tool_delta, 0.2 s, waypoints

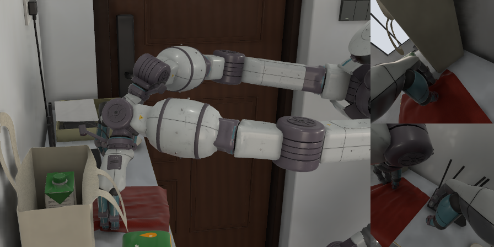R -178 637 1348, 7 98 -17, -95 1 -33, 30, tips 21 33 153, 30 83 154, 6 83 155. L -178 703 1116, -3 100 0, -5 -1 100, 29, tips 21 -33 154, 30 -82 155, 6 -83 155. Camera 1679, 1 37 93, 100 -1 0

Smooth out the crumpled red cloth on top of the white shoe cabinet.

R500500500500500500501t500500500i500499500m500500500 L500498502500500500519t500510500i500489500m500489500
